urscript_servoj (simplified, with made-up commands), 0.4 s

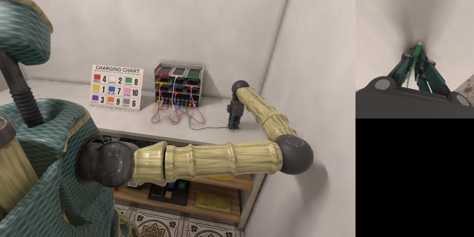R joints 138 83 44 100 95 90 -85, 624 -646 778, 0 -2 -100, -98 -18 0, 12. Torso joints 406. Base. Camera -321 -456 1392, 83 12 -54, 16 -99 3
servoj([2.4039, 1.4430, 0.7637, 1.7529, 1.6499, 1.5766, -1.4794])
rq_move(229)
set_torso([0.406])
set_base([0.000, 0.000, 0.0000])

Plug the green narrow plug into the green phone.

servoj([2.4451, 1.4059, 0.7926, 1.7613, 1.6938, 1.6347, -1.5311])
rq_move(251)
set_base([0.000, 0.000, -0.0002])
